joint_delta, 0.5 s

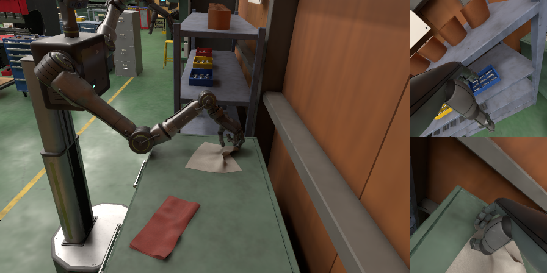R joints 46 8 84 1 -92 16, 800 -205 1097, 0 0 -100, 100 -10 0, 36, tips 18 28 148, 28 83 149, 7 82 148, -12 48 79, -25 46 71. L joints 42 118 130 111 -78 48, 399 409 1497, 0 0 -100, -100 0 0, 114, tips 18 13 147, 25 -124 148, 5 -125 149, -15 -125 145, -33 -123 122. Torso joints 896. Camera 681 -1287 1707, 0 88 -47, 100 2 5

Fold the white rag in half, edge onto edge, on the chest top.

R506503478504514501554t501471499i500526499m500532500r500500500l500500500 L491510499503512495500t500500500m500500500
